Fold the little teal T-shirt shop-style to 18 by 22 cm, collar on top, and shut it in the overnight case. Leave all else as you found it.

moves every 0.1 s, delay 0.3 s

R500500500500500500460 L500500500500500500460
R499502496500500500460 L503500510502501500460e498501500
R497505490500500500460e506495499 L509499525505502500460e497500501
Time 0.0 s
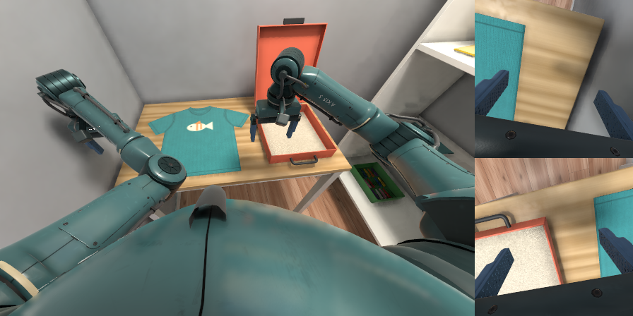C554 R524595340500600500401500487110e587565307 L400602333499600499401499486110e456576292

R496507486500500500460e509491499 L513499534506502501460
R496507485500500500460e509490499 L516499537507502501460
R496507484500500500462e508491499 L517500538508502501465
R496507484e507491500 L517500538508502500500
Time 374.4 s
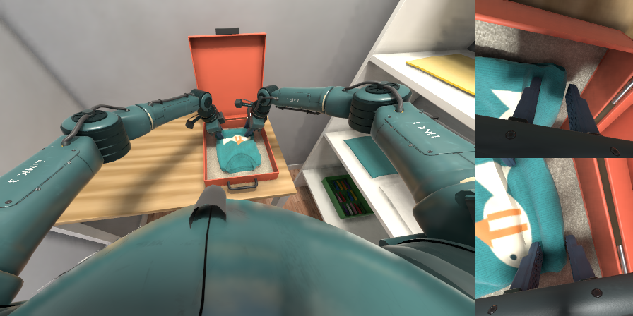C554 R506628383469594517493480598035e568550318 L479628379521594525481479596036e432555302

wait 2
R500497501 L500497501
R500494501502501501500 L500494502501499500500
R500491501 L500491502502499500500e494491500
R501491501502501500500 L500490500502499500500e492490501
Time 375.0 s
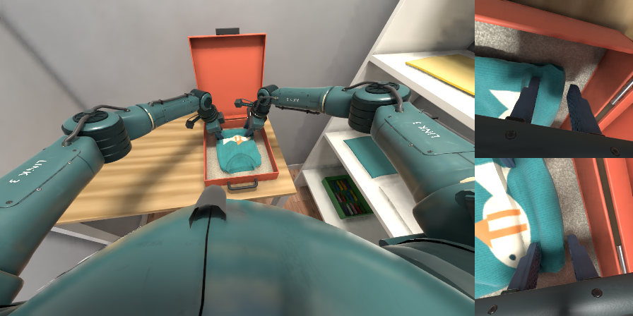C554 R506627383469594517493480598035e569549318 L479627379521594525481479596036e432555302

R501489501 L499489500502500500500e492490501
R501488500501500500500 L499488499501500500500
R502485500 L498486499
R503485499 L498485498
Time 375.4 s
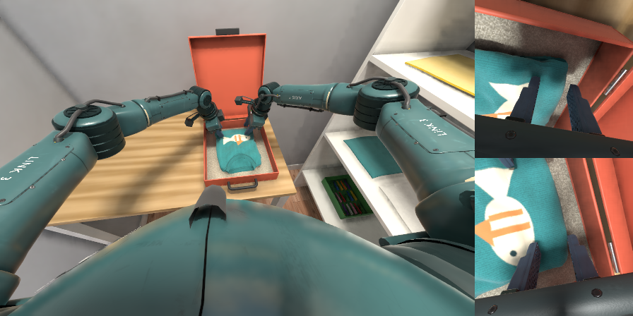C554 R507623384469593520495477597035e571547318 L479624379521594528480476595036e429552303

R503482498 L497482498
R503481496 L495480495
R504479496 L492478494
R504478495 L491477493
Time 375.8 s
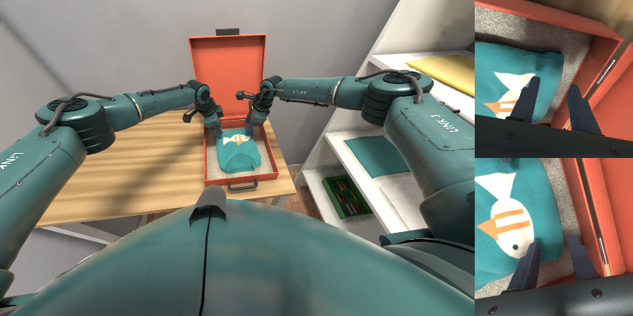C554 R508617383469593521495477597035e574543318 L478618379521594528480476595036e426548303

R506477494 L490476492
R507477495 L491476492
R505484497 L494484494
hold
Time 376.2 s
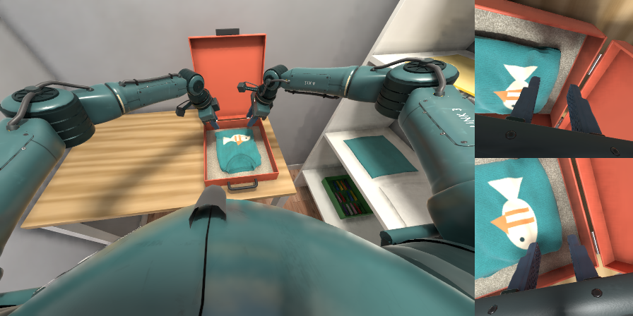C554 R510608381469593521495477597035e578538317 L475608376521594529480476595036e418542302

hold
hold
L500500500
hold
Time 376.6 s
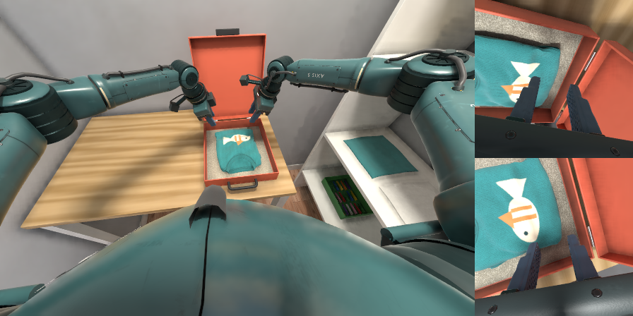C554 R511604380469593521495477597035e580536316 L473604374521594528480476595036e415540301

R499495500501503502540 L494498497500500500524
R498486500502508504540 L485494492499500501500
R496479500503511507540 L477489488
R495477499503512507540 L476488486498501500500
R495477500503513508540 L476489485498501500500
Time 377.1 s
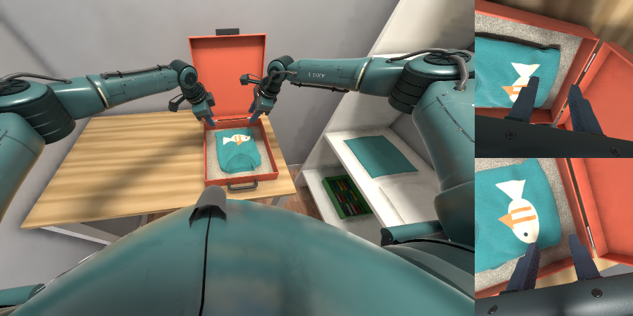C554 R510601380468592523500475597047e582535316 L470603373520594528480476595047e412539300

R495477500503513508540 L477490485498500501500
R496478501503513508536 L478491486498500501500
R496478501503513507500 L479492486
R495477501503513507500 L479494486498501500500
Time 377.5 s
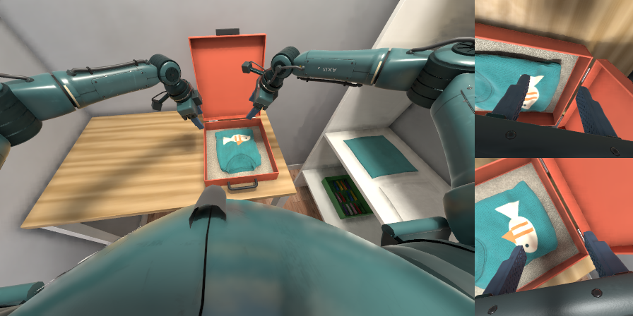C554 R509592380463586534521472594083e586531314 L460598367520595526481478596060e402537295

R494477500503512507500 L480495487498501501500
R494477500503512508500 L481495487498500501500
R494477501503513508500 L482496487498500501500
R494476501503513507500 L483498487
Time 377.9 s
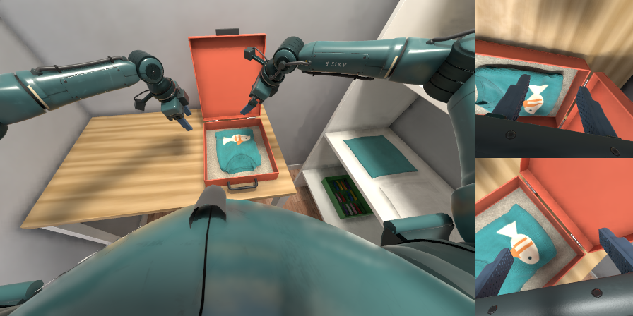C554 R507582381461581545540471587110e589527312 L452596361519595523482480596060e394535290

R492476502503513507500 L483498487498501500500
R491476503503513508500 L483498487498500500500
R491475506504513508500 L484499487498500501500
R491474507503513508500e491490501 L484500487
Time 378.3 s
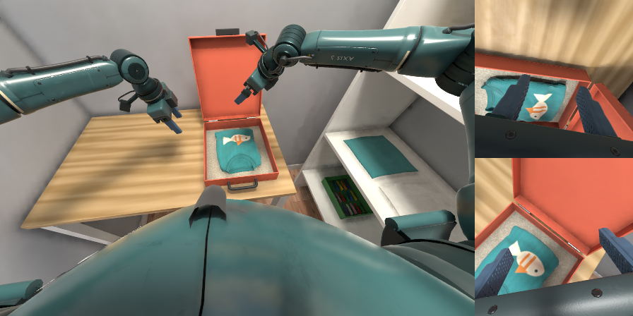C554 R504571381462574556561474575110e589524312 L444594355519596521482483597060e388535285

R491474509503513507500 L485500487498501501500e490496489
R492474510503514507500 L485499488
R492474512504514508500 L485497488
R492476513504513508500 L486499487498500501500
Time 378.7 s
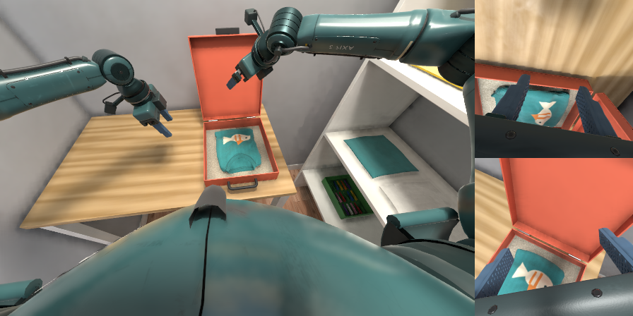C554 R501560384466568565575478563110e586518312 L438593350518597519483484597060e383533280

R491476513503513507500 L486500488
R492477513503513507500 L487501488498500501500
R492479514503513508500 L487500487
R492482515503512507500 L488499487498501500500
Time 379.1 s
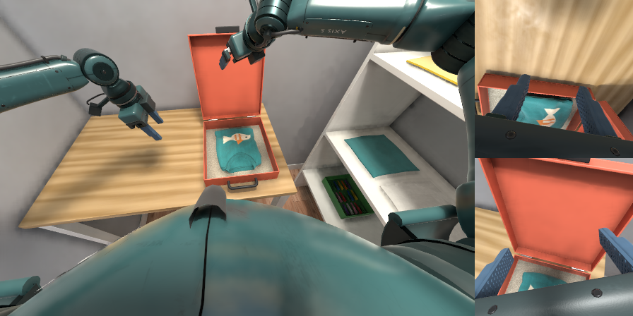C554 R497550389472561574587484546110e580516314 L432592345517597517483486598060e379532275

R493484517503511506500 L489499488
R493485520503510505500e479495503 L489500488498500501500
R493485524503509505500e476496504 L490499489
R493486527503509505500e473498504 L490499489498500501500
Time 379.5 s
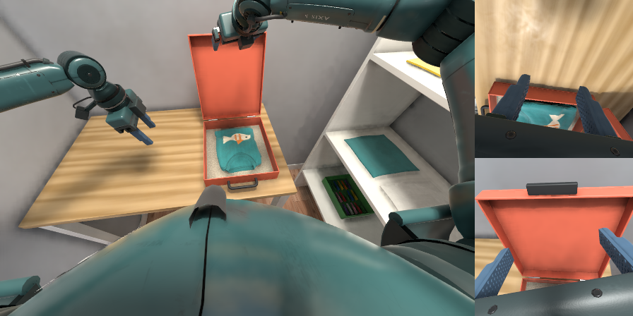C554 R494542395480556581595492529110e572514316 L427592339517597515484488598060e376532270

R493488528502509506500 L491500488
R495491522502507504500 L493501490
R498495511 L496500495
hold
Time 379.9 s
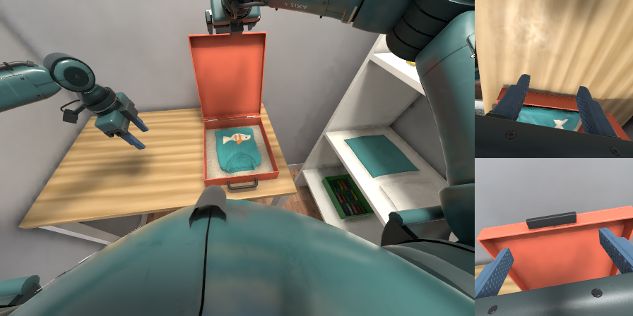C554 R491536407488551585599500515110e560513317 L422591334515598513484490598060e373532265

hold
hold
R498505506500500501488
R497510511
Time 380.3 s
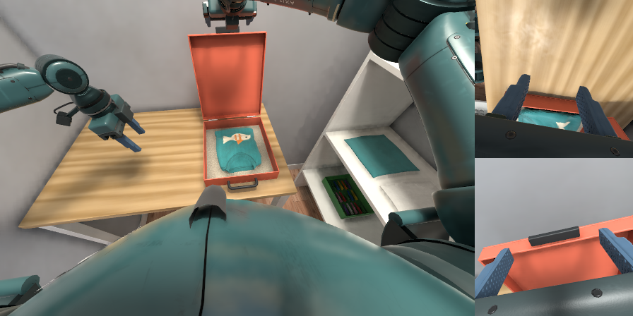C554 R491535408489550586599500513110e557514318 L422591333515598513484490598060e372532264

R497512513500500500500
R498510511
R499507509
R499504508
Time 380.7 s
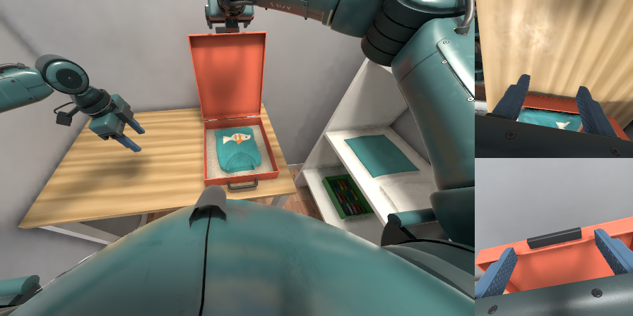C554 R490538412489550586599501513098e555516318 L422591333515598513484490598060e372532264

R499504508
R499504508
R499503507
R499501505
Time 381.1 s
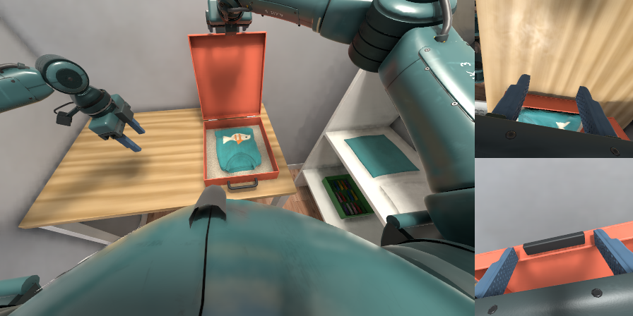C554 R489541416489550586599500513098e552518319 L422591333515598513484490598060e372532264

R499500503
hold
hold
hold
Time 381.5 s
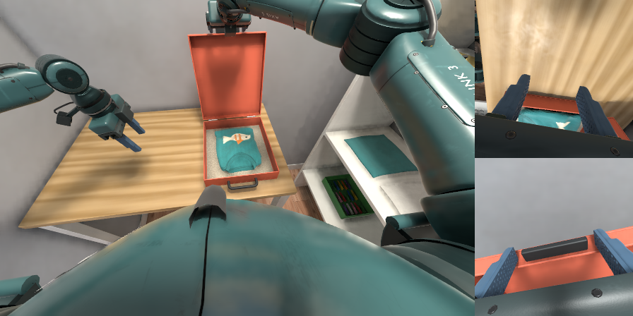C554 R489541418489550586599500513098e549519319 L422591333515598513484490598060e372532264

R500500500500500500497
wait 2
R500500500500500500497
hold
R500500500500500500497
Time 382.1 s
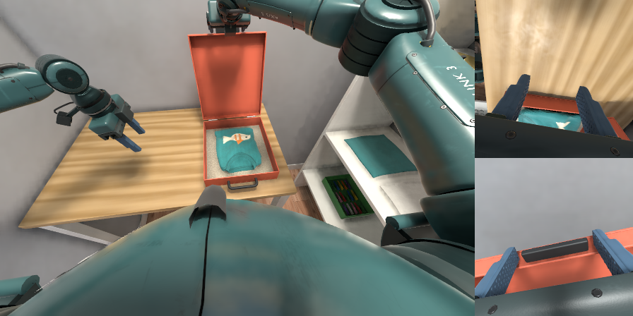C554 R489541418489550586599500513095e549519319 L422591333515598513484490598060e372532264

hold
R500500500500500500497
hold
R500500500500500500497
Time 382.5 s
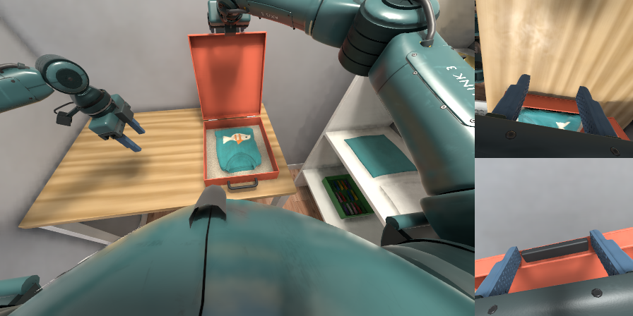C554 R489541418489550586599500513089e549519319 L422591333515598513484490598060e372532264

hold
R500500500500500500497
hold
R500500500500500500497
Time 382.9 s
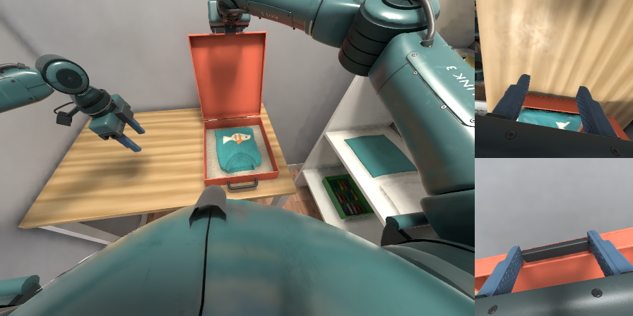C554 R489541418489550586599500513083e549519319 L422591333515598513484490598060e372532264

hold
R500500500500500500497
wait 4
R500499494
R501498487499500500500
R502497481
R502497478498500500500
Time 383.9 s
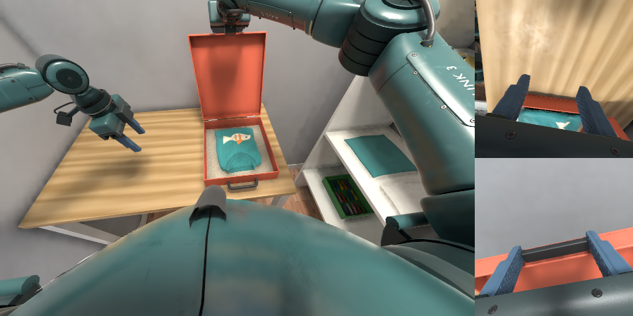C554 R489541418489550586599500513080e550519319 L422591333515598513484490598060e372532264

R503497474497501499500
R503498471497501500500
R503499468497500500500
R504499467496500500500
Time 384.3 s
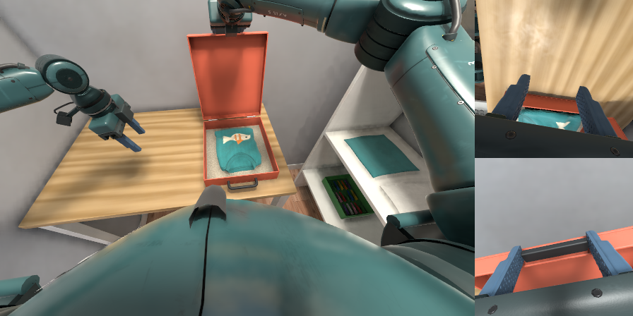C554 R490540410488551585599500513080e557516318 L422591333515598513484490598060e372532264

R504501465496500499500e517489494
R504502463496501499500
R504504460496501500500
R504506459496500500500
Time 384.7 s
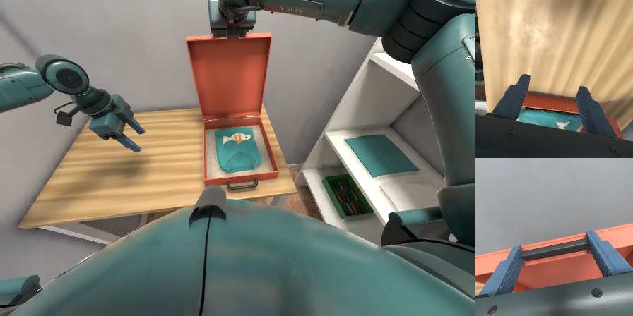C554 R492539395489555583599500514080e566512316 L422591333515598512484490598060e372532264

R504509460496500499500
R504511461495501499497
R504513462495500499500e510496496
R504515462495500499500e509496496
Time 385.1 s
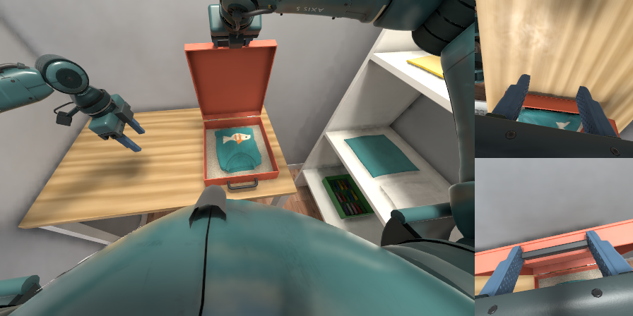C554 R494542380489559580599500513080e572510314 L422591333515598512484490598060e372532264

R504518462495500499500
R503520463494500499500
R503521465494500499500
R503520468494500499500
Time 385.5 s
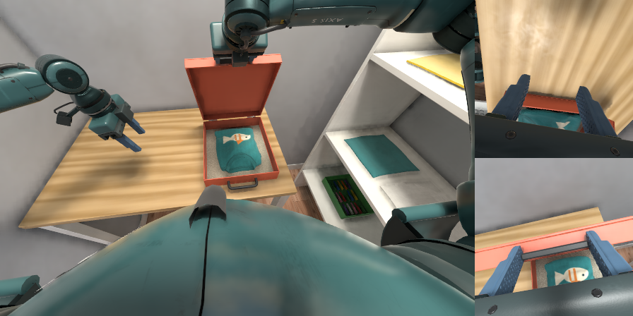C554 R497548363490564576599500513080e576510313 L422591333515598512484490598060e372532264

R502513480
R500504492
hold
R499499499499500500500
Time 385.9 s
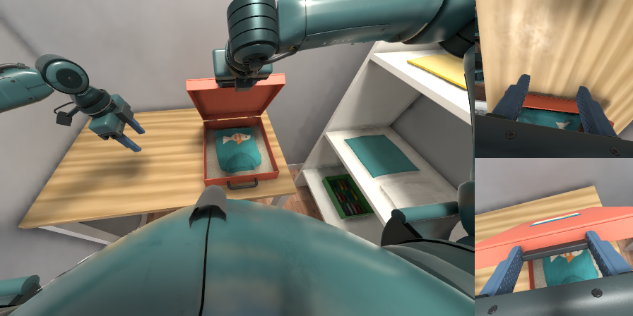C554 R498556351490569572599501513080e578511313 L422591333515598512484490598060e372532264

hold
hold
R499507490498500499500
R500516479496500499500
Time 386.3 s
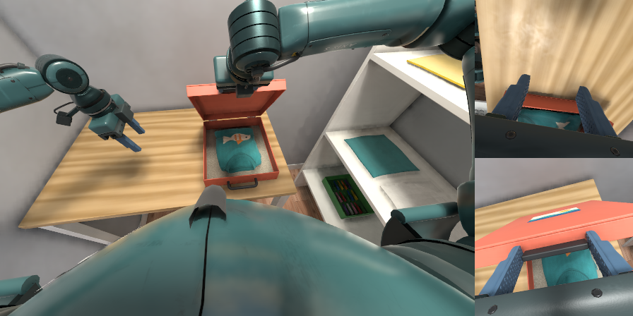C554 R498556350491569571599500513080e578512313 L422591333515598512484490598060e372532264

R502523473495500499500e498504502
R502526473495500499500e499505503
R502529473495499499500e497509504
R503532474494499499500e498513505
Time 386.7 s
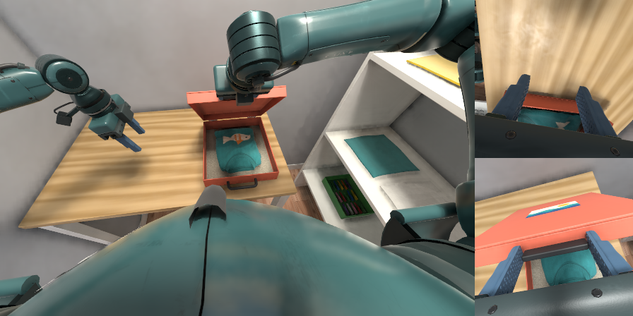C554 R499562344491572569599500512080e577513314 L422591333515598513484490598060e372532264

R503534476494499499500e496514505
R503535478494500500500e496516505
R503536480494500500500e495518505
R503537482494500500500
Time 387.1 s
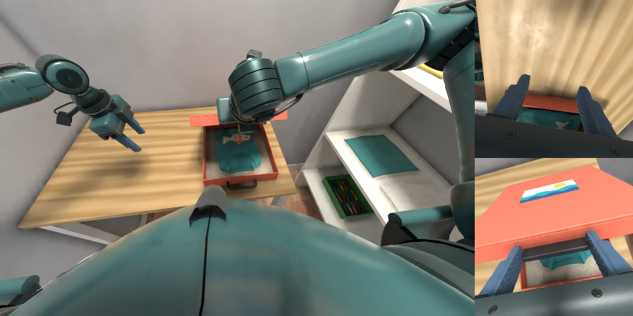C554 R500575333492577563599500513080e576517316 L422591333515598513484490598060e372532264

R502538484494499500500
R502537487494499499500
R502536489495499499500
R501535491495500499500e495520503
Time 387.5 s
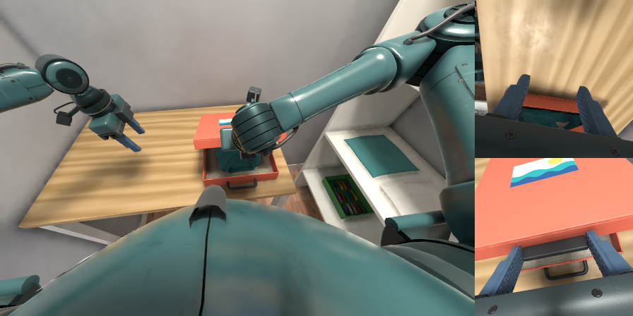C553 R501589325493581558599500512080e573525318 L422591333515598513484490598060e372532264

R501534493495500500500e497516502
R502532494495500500500e499517501
R502528496496500500500
R501525498497500500500
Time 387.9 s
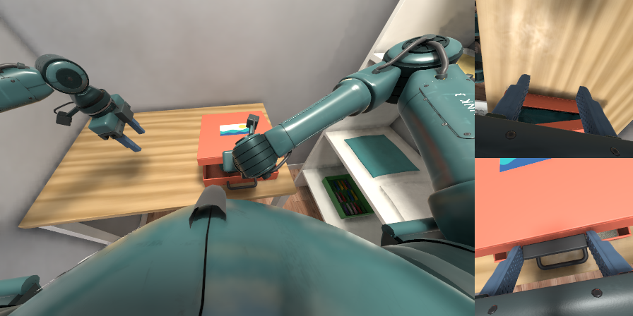C554 R502603320493585553599500512080e571533319 L422591333515598513484490598060e372532264

R501521499497500499500
R500519500
R500515500498500500500
R500512501
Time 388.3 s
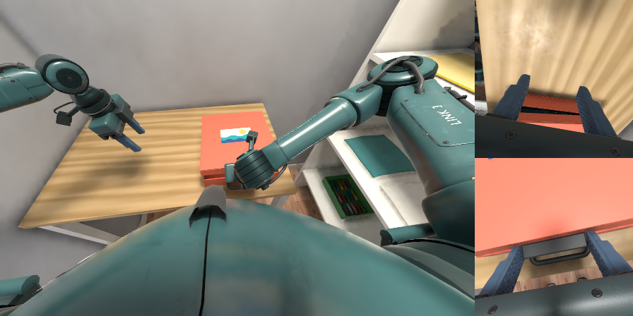C554 R502614318494587549599500513080e570540319 L422591333515598513484490598060e372532264

R500507501
hold
hold
R500503501
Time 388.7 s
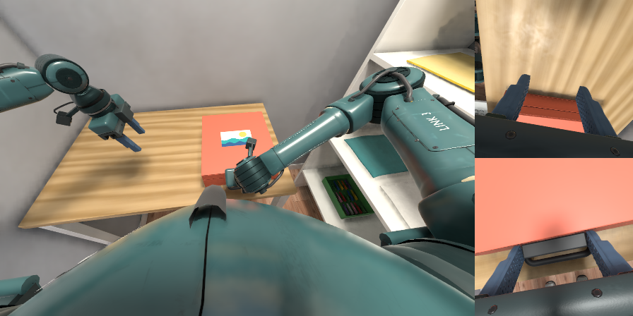C554 R503618318494588548599500513080e570543319 L422591333515598513484490598060e372532264

R500504501
R500505501
R500506501
L500500501499500500500
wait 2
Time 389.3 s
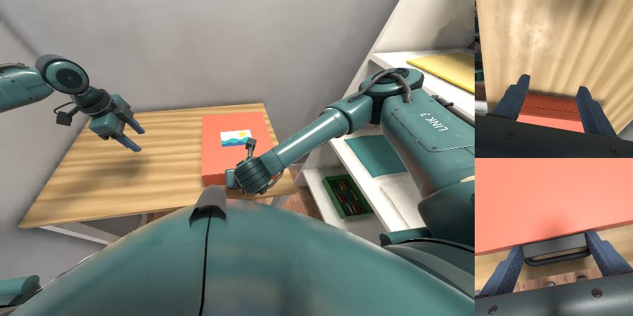C553 R502619318494587548599500513080e570544319 L422591333515598513484490598060e372532264

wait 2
L500501500
R500504501498500500525
R500502501
R499499502 L500500501
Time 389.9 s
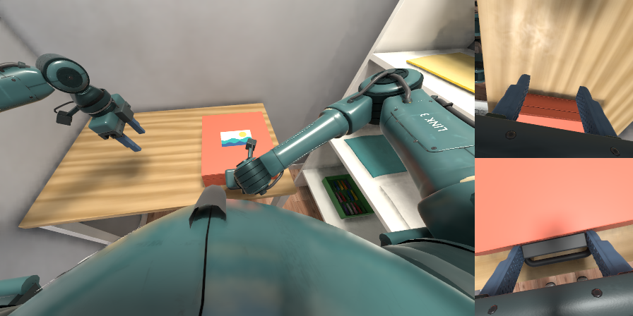C553 R502619318494587549599500513080e570544319 L422591333515598512484491598060e372532265

R499497502500500500500
R500498502
Re499495501
hold
